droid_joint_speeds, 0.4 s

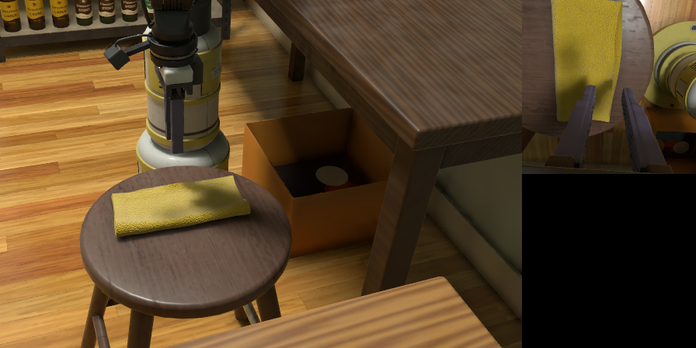R joints 62 56 30 95 -3 -2 -102, 168 -320 577, 0 0 -100, -68 73 0, 28. Camera 590 -1029 1137, -29 74 -60, 91 41 7

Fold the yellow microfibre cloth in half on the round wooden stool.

[0.00, -0.45, 0.21, 0.06, 0.25, 0.18, -0.25, 0.64]
